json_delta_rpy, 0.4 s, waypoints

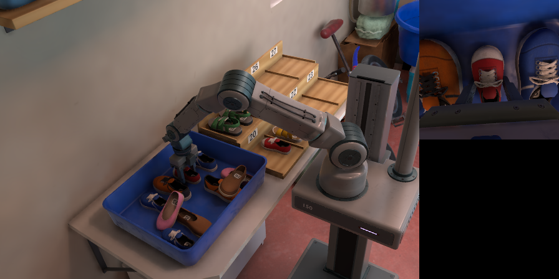R 218 -546 19, 0 0 -100, -100 4 0, 55. Base. Camera 1026 307 1076, -59 -52 -61, -58 80 -12

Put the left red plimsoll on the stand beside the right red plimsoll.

{"arm": {"position": {"x": 0.1, "y": -0.7, "z": 36.5}, "grip": 0.41}, "base": {"forward": 0.1, "left": 0.0, "turn_left": 0.0}}
